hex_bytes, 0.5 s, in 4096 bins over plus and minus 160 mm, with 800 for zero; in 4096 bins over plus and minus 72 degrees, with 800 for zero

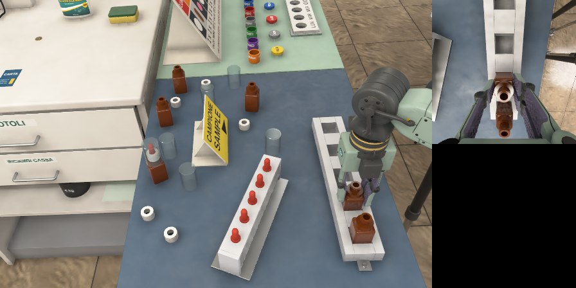R 224 653 486, 0 100 0, 100 0 -1, 35. Base. Camera 715, -6 71 70, 100 8 0

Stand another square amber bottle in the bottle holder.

800800800800800800912800800800
